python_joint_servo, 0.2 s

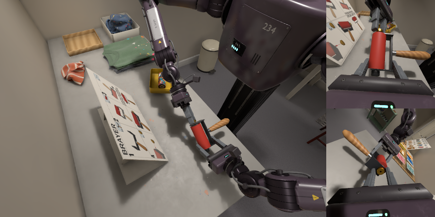R joints 90 50 -129 126 -2 5 -170, 334 37 135, 1 87 -50, 63 38 68, 29. L joints 35 80 -77 117 -25 33 -150, 321 132 81, 0 -91 -42, -100 0 0, 65. Torso joints 723. Camera 604 258 669, -30 -50 -81, -87 49 1
right.servo_j([1.570, 0.877, -2.244, 2.204, -0.036, 0.086, -2.973])
right.gripper.move(0.029)
left.servo_j([0.609, 1.390, -1.339, 2.037, -0.436, 0.576, -2.620])
left.gripper.move(0.065)
torso.move(0.723)

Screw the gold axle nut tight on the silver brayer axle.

right.servo_j([1.609, 0.852, -2.300, 2.201, 0.009, 0.086, -3.015])
right.gripper.move(0.000)
left.servo_j([0.608, 1.389, -1.340, 2.035, -0.433, 0.582, -2.620])
left.gripper.move(0.025)
